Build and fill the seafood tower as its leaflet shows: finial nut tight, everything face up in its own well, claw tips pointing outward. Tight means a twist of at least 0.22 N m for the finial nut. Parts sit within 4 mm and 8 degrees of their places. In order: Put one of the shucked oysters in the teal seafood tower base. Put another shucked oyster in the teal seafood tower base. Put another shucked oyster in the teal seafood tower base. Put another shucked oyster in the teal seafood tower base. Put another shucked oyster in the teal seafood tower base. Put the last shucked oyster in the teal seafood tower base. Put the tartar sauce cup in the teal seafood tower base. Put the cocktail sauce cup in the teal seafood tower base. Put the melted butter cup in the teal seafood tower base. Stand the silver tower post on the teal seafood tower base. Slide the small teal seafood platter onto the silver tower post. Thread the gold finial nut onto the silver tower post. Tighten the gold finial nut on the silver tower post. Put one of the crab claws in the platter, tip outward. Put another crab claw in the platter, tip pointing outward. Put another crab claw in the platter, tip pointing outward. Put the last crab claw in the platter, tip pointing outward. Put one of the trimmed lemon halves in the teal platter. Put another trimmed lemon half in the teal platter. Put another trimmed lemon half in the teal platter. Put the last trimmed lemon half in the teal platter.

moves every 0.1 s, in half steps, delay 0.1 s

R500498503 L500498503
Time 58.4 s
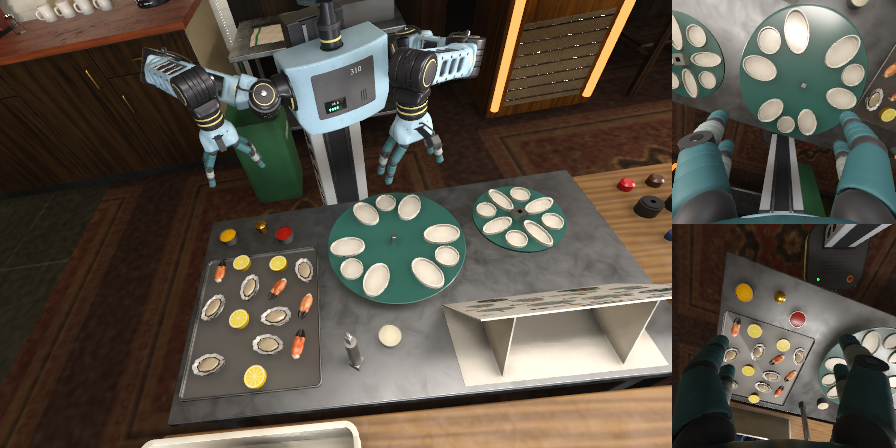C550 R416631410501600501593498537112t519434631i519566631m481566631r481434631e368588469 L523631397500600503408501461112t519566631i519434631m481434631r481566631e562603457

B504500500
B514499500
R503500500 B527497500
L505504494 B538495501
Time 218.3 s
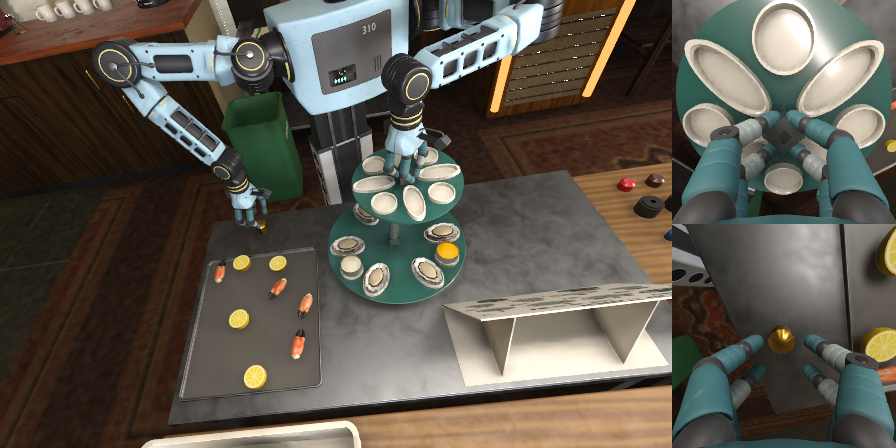C550 R406689417500600499477499403042t519471631i519529631m481529631r481471631e372567433 L517630389500600504436502423004t520509630i519489630m481489630r481510630e583573427

L474516498i502535474m502532478r502467476
L489516502i502535474m502532478r502467476
L498510503i502535475m502532478r502467477
L500504503i502535475m502532478r502467477
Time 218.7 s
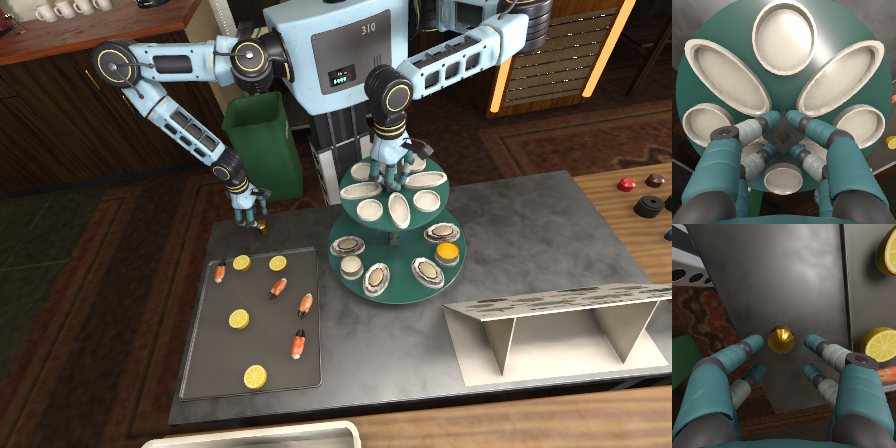C550 R406689417500600499477499403042t519471631i519529631m481529631r481471631e372567433 L511634388500600504435503424004t520509630i519489630m481489630r481510630e578575424

Li502535474m502532478r502467476
Li502535474m502532478r502467476
Lt497479489i502535474m502532478r502467476
Li502535475m502532478r502467477
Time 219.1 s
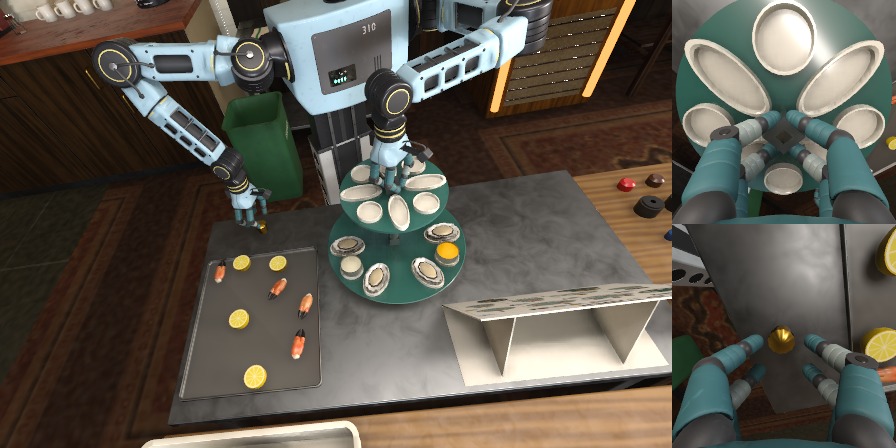C550 R406689417500600499477499403042t519471631i519529631m481529631r481471631e372567433 L511635387500600503435503424004t520509630i519489630m481489630r481510630e578575424

Li502535475m502532478r502467477
Li502535474m502532478r502467476
Li502535474m502532478r502467476
L502492504i502535474m502532478r502467476
Li502535474m502532478r502467476
L504494505i502535474m502532478r502467476
Li502535474m503532478r502467476
L501494506i502535474m503532478r502467476
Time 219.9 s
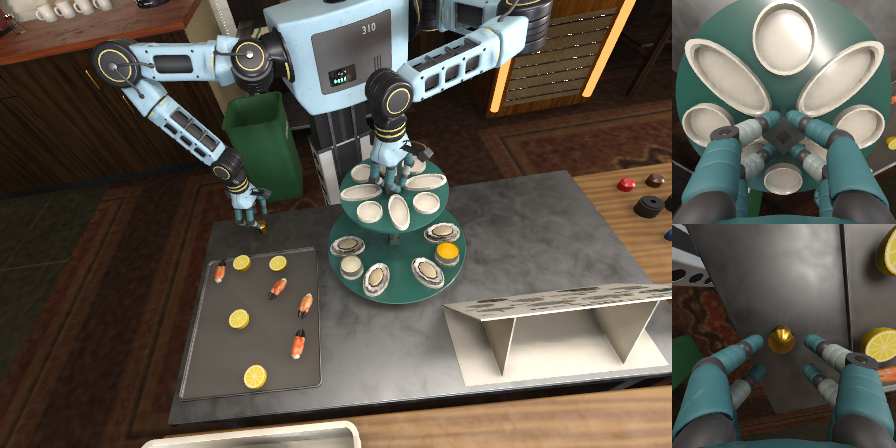C550 R406689417500600499477499403042t519471631i519529631m481529631r481471631e372567433 L511635387500600503435502424004t519509630i519489630m481489630r481510630e578575424

Li502535474m503532478r502467476
Li502535474m503532478r503467476
L500496503i502535474m503532478r503467476
Li502535474m503532478r503467476
L502500504497500500500i503535474m503532478r503467476
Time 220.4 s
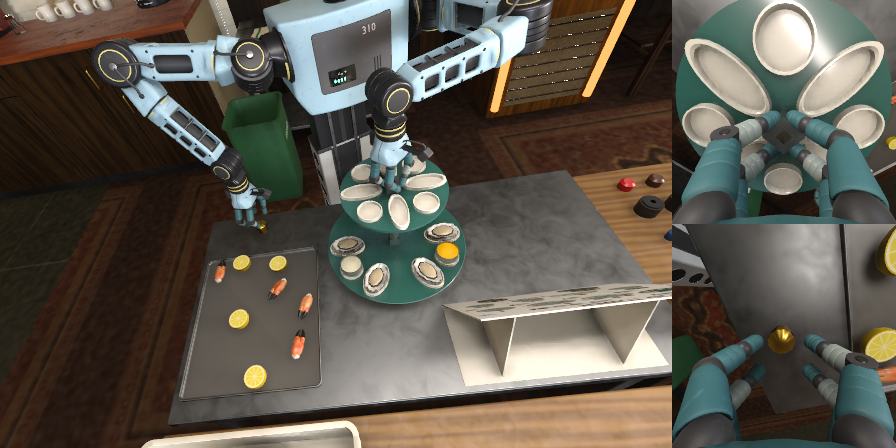C550 R406689417500600499477499403042t519471631i519529631m481529631r481471631e372567433 L511635388500600503435502424004t519509630i519489630m481489630r481510630e578575424

L502500504i503535474m503532478r503467476
L502502504i503535474m503532478r503467476
L500504503497500500500i503535474m503532478r503467476
L499506504t497480489i503535474m503532478r503467476
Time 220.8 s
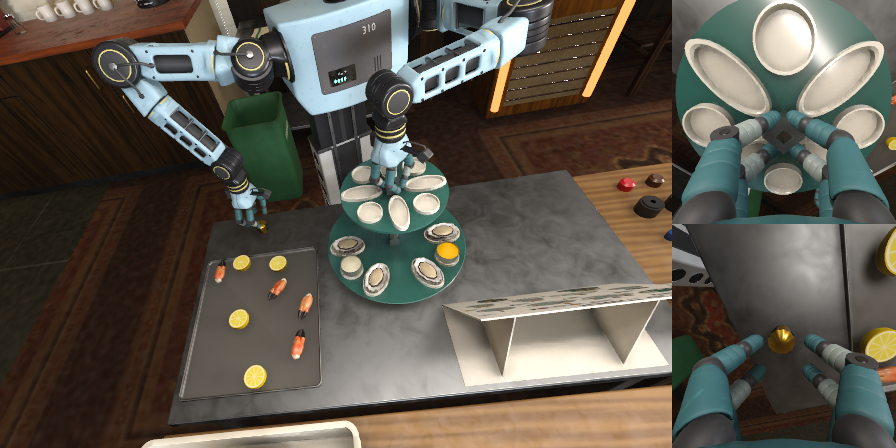C550 R406689417500600499477499403042t519471631i519529631m481529631r481471631e372567433 L511636388500600502435502424004t519509630i519489630m481489630r481510630e579576424

L499506504i503535474m503532478r503467476
L500504503i503535474m503532478r503467477
L500502503i503535474m503532478r503467476
L500500503i503535474m503532478r503467476
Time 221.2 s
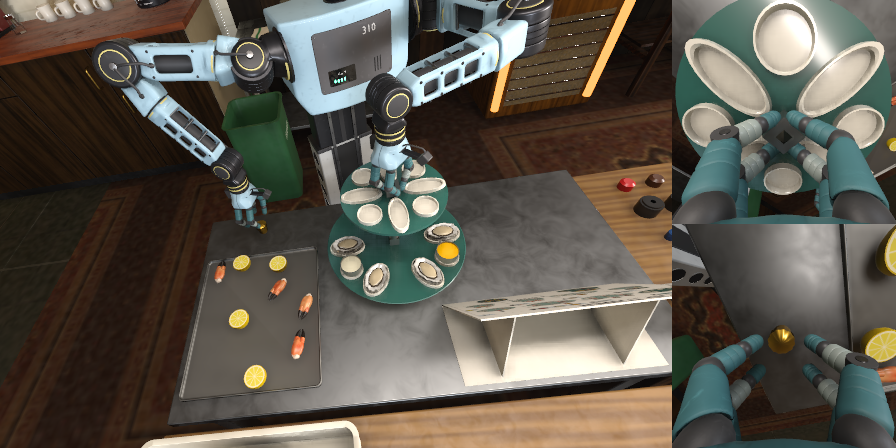C550 R406689417500600499477499403042t519471631i519529631m481529631r481471631e372567433 L511638388500600502435501424004t519510630i519489630m481489630r481510630e579577424

L502498504i503535474m503532478r503467476
Li503535474m503532478r503467476
L502496504i503535474m503532478r503467476
Lt498480490i503535474m503532478r503467476
Li503535474m503532478r503467476
Li503535474m503532478r503467476
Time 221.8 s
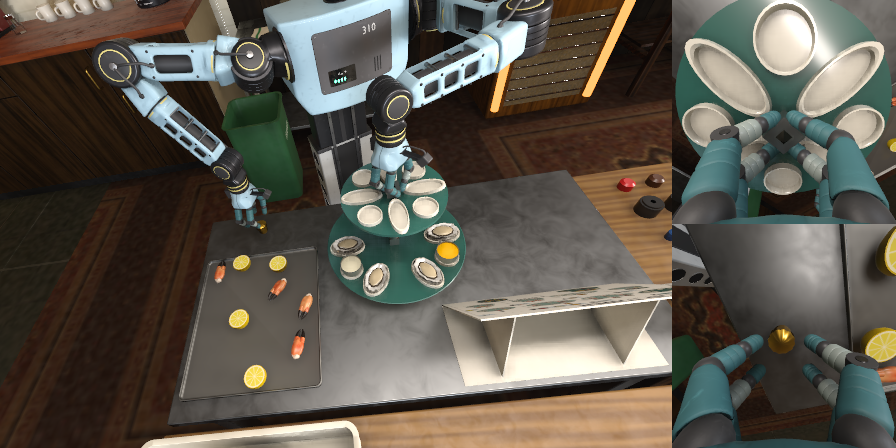C550 R406689417500600499477499403042t519471631i519529631m481529631r481471631e372567433 L511639388500600502435501424004t519510630i519489630m481489630r481510630e579577424

Li503535474m503532478r503467476
Li503535474m503532478r503467476
Li503535474m503532478r503467476
L500496503i503535474m503532478r503467476
L500500503i503535474m503532478r503467476
L500502503i503535474m503532478r503467476
L502502504i503535474m503532478r503467476
L502502504i503535474m503532478r503467476
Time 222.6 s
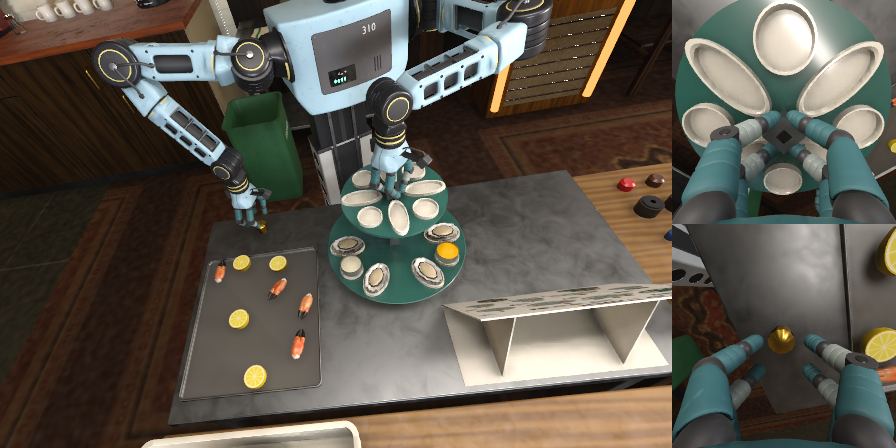C550 R406689417500600499477499403042t519471631i519529631m481529631r481471631e372567433 L511640388500600502435501424004t519510630i519489630m481489630r481510630e578577424

L501502506t497480490i503535474m503532478r503467476
L499500504i503535474m503532478r503467476
L499498504i503535474m503532478r503467476
Li503535474m503532478r503467476
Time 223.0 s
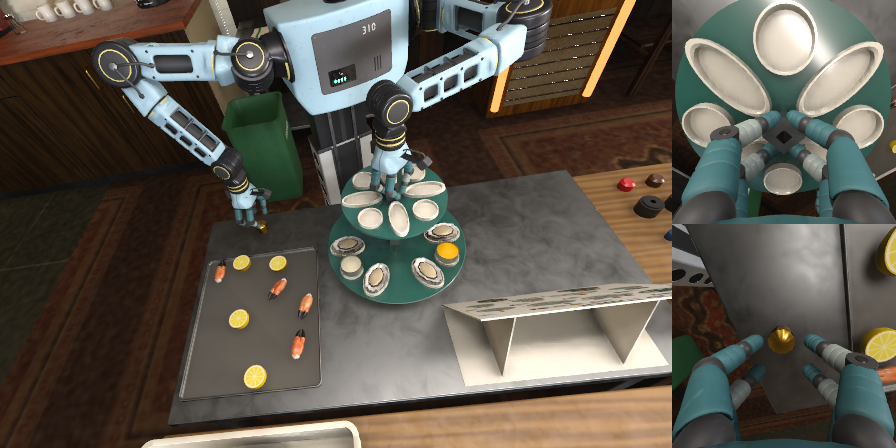C550 R406689417500600499477499403042t519471631i519529631m481529631r481471631e372567433 L511641388500600502435501424004t519510630i519489630m481489630r481510630e579578424

Li503535474m503532478r503467476
Li503535474m503532478r503467476
Li503535474m503532478r503467476
Li503535474m503532478r503467476
Li503535474m503532478r503467476
Li503535474m503532478r503467476
L500496503i503535474m503532478r503467476
Li503535474m503532478r503467476
L500498503i503535474m503532478r503467476
L500498503i503535474m503532478r503467476
